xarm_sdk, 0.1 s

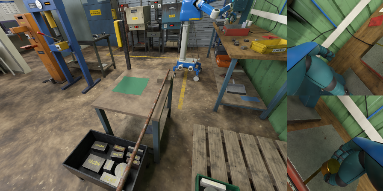R 559 -79 1031, 0 0 -100, 91 42 0, 37, tips 15 20 124, 22 72 126, 4 73 125. L 590 164 1275, 0 0 -100, -100 0 0, 96, tips 15 12 123, 21 -106 124, 4 -106 125. Base. Camera 368 -2579 1364, -41 68 -61, 89 46 -8
right.set_servo_cartesian([558.5, -78.9, 1030.8, 179.8, 0.2, 115.0])
right.set_gripper_position(329)
right.move_thumb(15.0, 20.1, 124.0)
right.move_index(21.6, 72.2, 125.7)
right.move_middle(4.2, 72.5, 125.0)
left.set_servo_cartesian([590.0, 163.9, 1275.1, 179.8, 0.0, -90.0])
left.set_gripper_position(850)
left.move_thumb(15.1, 11.9, 123.1)
left.move_index(21.2, -105.6, 124.3)
left.move_middle(4.0, -106.1, 125.3)
base.move(0.0, 0.0, 0.0)

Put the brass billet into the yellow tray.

right.set_servo_cartesian([558.6, -79.7, 1034.4, 179.8, 0.3, 115.0])
right.set_gripper_position(196)
right.move_thumb(15.2, 29.7, 122.3)
right.move_index(21.2, 65.5, 124.5)
right.move_middle(4.3, 68.8, 124.1)
left.set_servo_cartesian([589.6, 164.0, 1275.4, 179.9, 0.0, -90.0])
